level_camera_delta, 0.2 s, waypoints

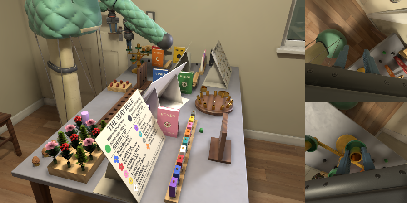R -200 539 2006, 0 100 0, -51 0 86, 27. L -368 458 2284, 1 100 0, 96 -1 28, 36. Base. Camera 750, 0 47 88, 100 0 0

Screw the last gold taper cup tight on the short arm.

R500501500500560500491 L500500500
